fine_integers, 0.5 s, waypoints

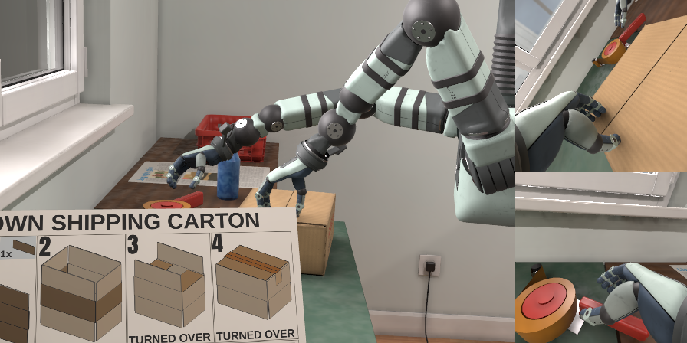R 756 -85 847, 19 68 -71, 96 -27 0, 50, tips 12 8 105, 17 70 105, 3 70 105, -11 71 102. L 462 182 877, 1 0 -100, -100 2 -1, 43, tips 13 -12 104, 17 -67 105, 4 -70 105, -11 -71 102. Base. Camera 207 1609 1274, 21 -95 -22, -97 -22 4
75620,-8484,84705,-20236,-15381,-8317,4964,1242,813,10486,1740,7031,10507,334,7042,10507,-1077,7088,10191,46198,18181,87679,-21922,22468,-108,4332,1297,-1243,10395,1728,-6686,10514,370,-6983,10478,-1092,-7052,10236,0,0,0

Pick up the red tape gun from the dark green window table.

76423,-7491,81045,-20302,-15323,-8439,4998,1230,852,10481,1738,7025,10507,337,7060,10510,-1074,7106,10192,46167,18239,87315,-21939,22478,-24,4800,1287,-945,10414,1726,-6968,10533,372,-6997,10482,-1088,-7023,10233,5,3,0
